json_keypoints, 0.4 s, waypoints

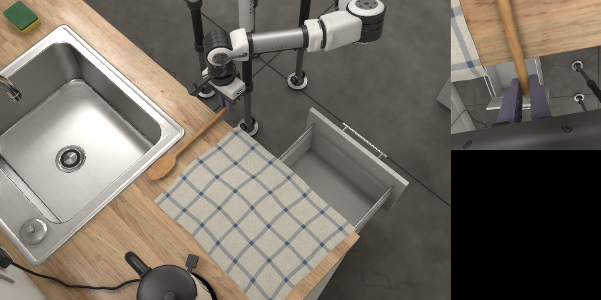R 374 -497 923, 14 -6 -99, -99 -1 -14, 11. Camera 913 -970 2177, -33 27 -90, 71 70 -4
{"arm": {"points": [357.3, -489.2, 1041.5, 389.8, -496.6, 925.2, 358.8, -496.8, 920.8]}}

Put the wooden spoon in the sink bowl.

{"arm": {"points": [360.2, -433.5, 1066.4, 387.1, -441.2, 949.3, 367.3, -441.3, 946.5]}}
